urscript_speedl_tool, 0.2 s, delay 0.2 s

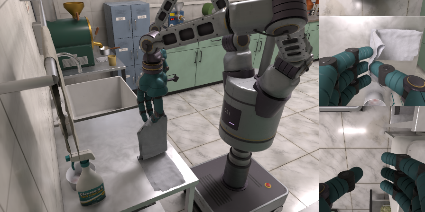R -26 680 1510, 0 100 0, -90 0 -43, 40, tips 0 -35 232, 37 33 234, 0 33 234, -37 33 235. L -30 591 880, 0 100 3, 42 2 -90, 0, tips 0 11 230, 37 -9 233, 0 -17 235, -37 -13 233. Camera 1695, 0 52 86, 100 0 0

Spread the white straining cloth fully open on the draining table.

speedl(in_tool([0.000, 0.000, 0.000, 0.00, 0.00, 0.00]), a=5) # right
rq_move(204) # right
set_thumb([0.000, 0.000, 0.000]) # right
set_index([0.000, 0.000, 0.000]) # right
set_middle([0.000, 0.000, 0.000]) # right
set_ring([0.000, 0.000, 0.000]) # right
speedl(in_tool([-0.009, -0.175, 0.029, -0.36, 0.05, -0.03]), a=5) # left
rq_move(255) # left
set_thumb([0.000, 0.000, 0.000]) # left
set_index([0.000, 0.000, 0.000]) # left
set_middle([0.000, 0.000, 0.000]) # left
set_ring([0.000, 0.000, 0.000]) # left
